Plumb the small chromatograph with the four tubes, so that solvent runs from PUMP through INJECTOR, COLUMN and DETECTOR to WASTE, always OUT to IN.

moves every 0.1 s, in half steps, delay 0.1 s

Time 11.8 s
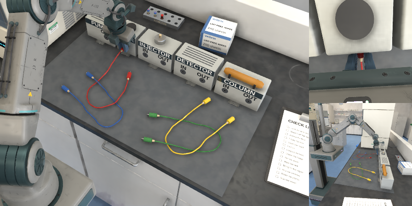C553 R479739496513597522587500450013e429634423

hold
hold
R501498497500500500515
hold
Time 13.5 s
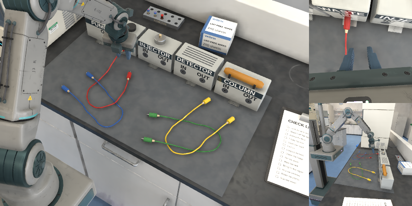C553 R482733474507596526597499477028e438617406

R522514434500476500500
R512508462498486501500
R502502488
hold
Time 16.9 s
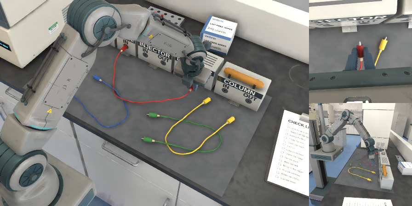C553 R545737445513596523587500451013e472629400

R517518519499502498500
hold
R500500500
hold
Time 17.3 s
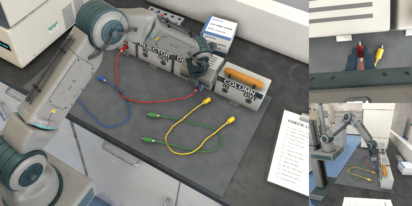C553 R547739447514596523587499450013e473632402

hold
hold
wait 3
R504498509
R509498516
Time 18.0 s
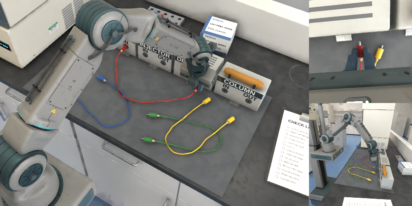C553 R548739447514596522587499450013e473632403

R510500519
R510500518
R509498516
R509500516
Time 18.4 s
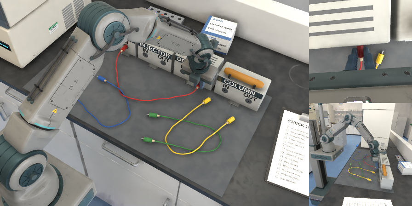C553 R549739451514596522587499450013e474635405

R510500519
R513502521502500499500
R510502519
hold
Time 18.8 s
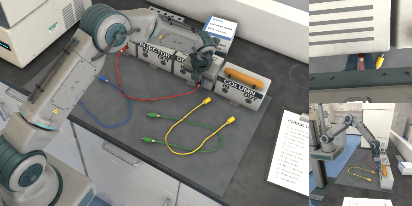C553 R551739452513597521587499450013e475637406

hold
R502502506
R498502501
R497502499
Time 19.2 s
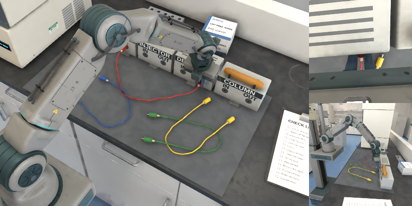C553 R551739452514597522587499450013e474636405

hold
R497500499
hold
R497500499501500502515
hold
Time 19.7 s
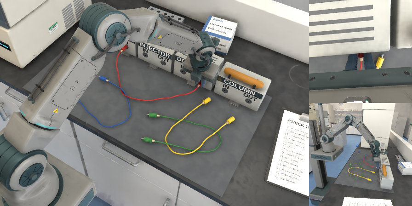C553 R551739452514596523587499450013e474636405

hold
hold
hold
hold
R495474487
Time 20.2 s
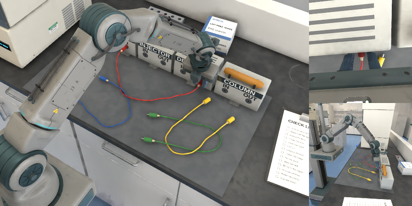C553 R550739452514596523587500450028e474636405

R493452473500502500500
R510452446500512500500e484464478
R536474422500522500500
R558496412500526500500
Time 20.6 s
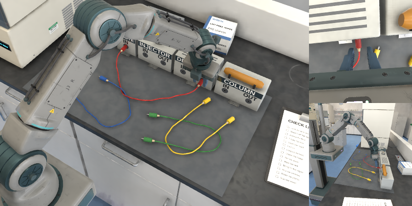C553 R551731444515596522584499445028e472629400

R568510410500526500500
R571516411498526501500
R568516414498524501500
R557512430500520500500
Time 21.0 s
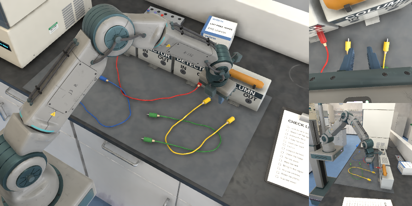C553 R565733425519596518572499430028e481632394

R542510445500514500500
R522504471
hold
R500500500
